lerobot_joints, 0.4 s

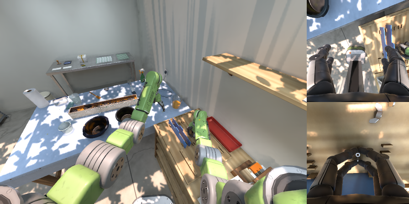R joints 19 18 29 38 147 104 -71, 559 -365 28, 0 -1 -100, -94 -34 0, 0, tips 18 -6 145, 18 8 145, -18 7 145, -18 -8 145. L joints -23 65 -12 63 112 157 -135, 635 -38 293, 0 0 -100, 0 -100 0, 126, tips 18 74 147, 18 -74 147, -18 -74 147, -18 74 147. Torso joints 848. Base. Camera 118 -6 850, 73 -4 -69, -6 -100 0
{"right_j1.pos": 19.2, "right_j2.pos": 18.4, "right_j3.pos": 29.5, "right_j4.pos": 38.2, "right_j5.pos": 147.3, "right_j6.pos": 103.6, "right_j7.pos": -71.4, "right_grip.pos": 0, "right_thumb_x.pos": 18.1, "right_thumb_y.pos": -6.5, "right_thumb_z.pos": 144.9, "right_index_x.pos": 18.4, "right_index_y.pos": 7.9, "right_index_z.pos": 145.1, "right_middle_x.pos": -18.4, "right_middle_y.pos": 6.5, "right_middle_z.pos": 144.9, "right_ring_x.pos": -18.4, "right_ring_y.pos": -7.6, "right_ring_z.pos": 145.1, "left_j1.pos": -23.0, "left_j2.pos": 65.4, "left_j3.pos": -11.6, "left_j4.pos": 62.5, "left_j5.pos": 111.6, "left_j6.pos": 157.5, "left_j7.pos": -135.3, "left_grip.pos": 100, "left_thumb_x.pos": 18.4, "left_thumb_y.pos": 74.0, "left_thumb_z.pos": 146.6, "left_index_x.pos": 18.4, "left_index_y.pos": -74.1, "left_index_z.pos": 146.5, "left_middle_x.pos": -18.4, "left_middle_y.pos": -74.1, "left_middle_z.pos": 146.5, "left_ring_x.pos": -18.4, "left_ring_y.pos": 74.1, "left_ring_z.pos": 146.5, "t1.pos": 847.6, "forward.pos": 0.0, "left.pos": 0.0, "turn_left.pos": 0.0}

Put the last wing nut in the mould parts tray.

{"right_j1.pos": 19.1, "right_j2.pos": 18.2, "right_j3.pos": 29.9, "right_j4.pos": 38.3, "right_j5.pos": 147.0, "right_j6.pos": 104.1, "right_j7.pos": -71.7, "right_grip.pos": 0, "right_thumb_x.pos": 18.6, "right_thumb_y.pos": -0.8, "right_thumb_z.pos": 142.3, "right_index_x.pos": 19.4, "right_index_y.pos": -1.1, "right_index_z.pos": 141.1, "right_middle_x.pos": -17.4, "right_middle_y.pos": -1.4, "right_middle_z.pos": 141.7, "right_ring_x.pos": -17.4, "right_ring_y.pos": 1.4, "right_ring_z.pos": 141.2, "left_j1.pos": -23.0, "left_j2.pos": 65.4, "left_j3.pos": -11.6, "left_j4.pos": 62.6, "left_j5.pos": 111.5, "left_j6.pos": 157.6, "left_j7.pos": -135.4, "left_grip.pos": 100, "left_thumb_x.pos": 18.4, "left_thumb_y.pos": 74.0, "left_thumb_z.pos": 146.6, "left_index_x.pos": 18.4, "left_index_y.pos": -74.1, "left_index_z.pos": 146.5, "left_middle_x.pos": -18.4, "left_middle_y.pos": -74.1, "left_middle_z.pos": 146.5, "left_ring_x.pos": -18.4, "left_ring_y.pos": 74.1, "left_ring_z.pos": 146.5, "t1.pos": 847.5, "forward.pos": -0.1, "left.pos": 0.0, "turn_left.pos": 0.0}
